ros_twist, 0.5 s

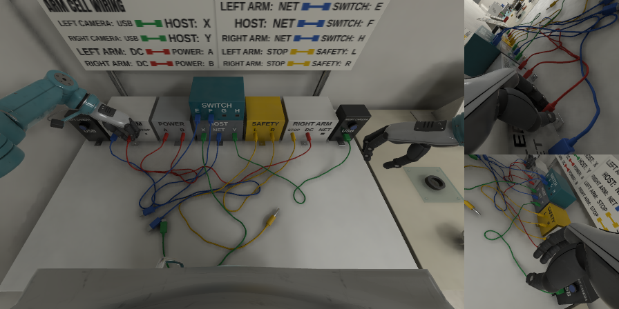R 369 -359 174, 0 0 -100, 64 77 0, 28, tips 16 25 124, 24 68 125, 7 69 125. L 544 365 49, 5 0 -100, 2 100 1, 7, tips 19 -36 124, 20 -58 126, 8 -57 125. Base. Head 0 55. Camera 124 0 547, 57 0 -82, 0 -100 0

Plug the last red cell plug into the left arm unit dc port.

right_twist: {linear: {x: 0.000, y: 0.000, z: 0.000}, angular: {x: 0.00, y: 0.00, z: 0.00}}
right_gripper: {position: 0.027}
right_thumb: {thumb_x: 0.000, thumb_y: 0.000, thumb_z: 0.000}
right_index: {index_x: 0.000, index_y: 0.000, index_z: 0.000}
right_middle: {middle_x: 0.000, middle_y: 0.000, middle_z: 0.000}
left_twist: {linear: {x: 0.012, y: 0.001, z: 0.001}, angular: {x: 0.01, y: 0.00, z: -0.10}}
left_gripper: {position: 0.001}
left_thumb: {thumb_x: -0.003, thumb_y: 0.002, thumb_z: 0.000}
left_index: {index_x: 0.001, index_y: 0.000, index_z: 0.002}
left_middle: {middle_x: 0.000, middle_y: 0.000, middle_z: 0.000}
cmd_vel: {linear: {x: 0.000, y: 0.000}, angular: {z: 0.000}}
head: {pan: 0.00, tilt: 0.00}
